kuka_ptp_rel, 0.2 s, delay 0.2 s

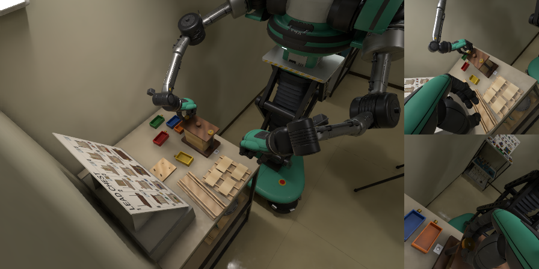R joints 70 36 -90 62 -85 106 24, 438 -279 939, 1 -1 -100, -100 -5 -1, 17, tips 16 29 124, 24 61 125, 6 62 125, -10 43 56, -22 41 51. L joints 55 24 -29 73 78 -101 -72, 526 135 1109, 9 -1 -100, 21 98 0, 13, tips 15 -33 124, 24 -61 125, 7 -61 125, -10 -40 66, -21 -39 60. Torso joints 404. Base. Camera 862 297 1672, -41 -48 -78, -67 74 -9

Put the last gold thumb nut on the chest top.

R: PTP_REL {A1 -1.58, A2 2.44, A3 2.64, A4 0.31, A5 3.94, A6 -3.40, A7 9.36}
R: GRIP(2.2)
R: SET_thumb({thumb_x -1.1, thumb_y 0.4, thumb_z -0.2})
R: SET_middle({middle_x -0.1, middle_y 1.1, middle_z -0.1})
